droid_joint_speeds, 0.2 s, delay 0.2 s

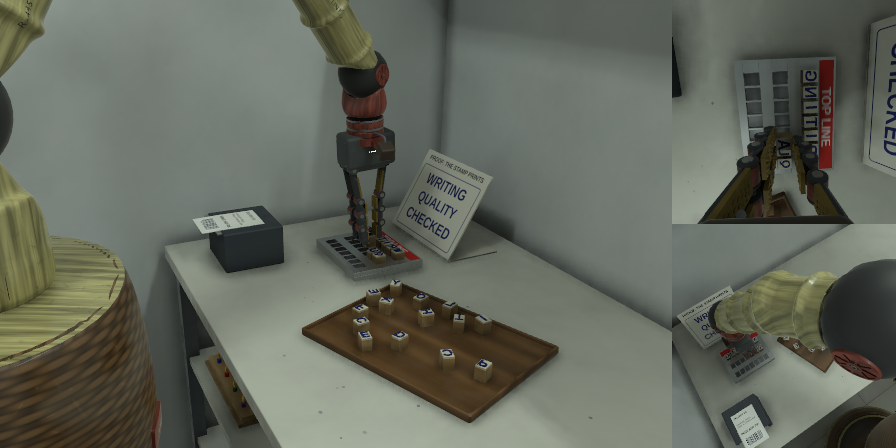R joints -42 34 31 73 -2 39 -63, 529 447 68, 5 1 -100, 95 29 5, 19. Torso joints 259. Base. Camera 330 -682 531, 11 92 -37, 99 -13 0

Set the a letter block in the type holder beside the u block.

[0.00, 0.04, 0.01, -0.02, 0.00, -0.03, 0.01, 0.93, 0.000, 0.000, 0.000, 0.00]
